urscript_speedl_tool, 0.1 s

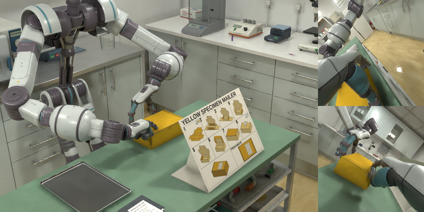R -76 974 1712, 34 88 33, 63 -48 61, 0, tips 44 96 117, 40 137 149, 8 50 80. L -100 959 1921, 6 99 -8, 79 0 62, 119, tips 22 13 152, 30 -127 154, 5 -129 154. Base. Camera 1905, -1 42 91, 100 2 0

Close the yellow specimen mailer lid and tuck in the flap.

speedl(in_tool([-0.003, -0.004, 0.013, 0.00, 0.00, 0.00]), a=5) # right
rq_move(255) # right
set_thumb([0.000, 0.000, 0.000]) # right
set_index([0.000, 0.000, 0.000]) # right
set_middle([0.000, 0.000, 0.000]) # right
speedl(in_tool([0.000, 0.000, 0.000, 0.00, 0.00, 0.00]), a=5) # left
rq_move(0) # left
set_thumb([0.000, 0.000, 0.000]) # left
set_index([0.000, 0.000, 0.000]) # left
set_middle([0.000, 0.000, 0.000]) # left
set_base([0.000, 0.000, 0.00])
